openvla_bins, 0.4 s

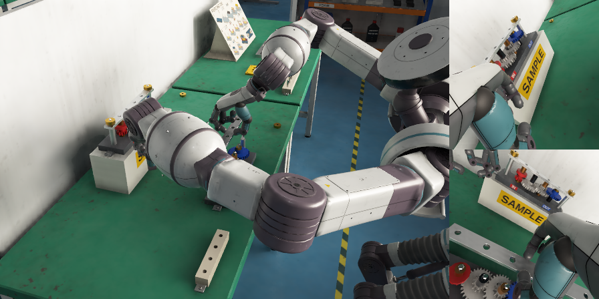R 17 -53 1391, -2 84 54, -93 -22 31, 11, tips 25 35 134, 27 77 135, 9 56 79. L -226 34 1269, -3 80 59, 40 56 -73, 16, tips 24 -33 133, 26 -84 135, 9 -54 93. Base. Camera 877, 0 -84 -55

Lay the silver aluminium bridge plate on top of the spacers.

133 152 125 128 118 122 0 128 128 128 128 128 128 128 128 128 128 128 128 128 128 128 34 128 128 128 128 128 128 128 128 128 128 128 128
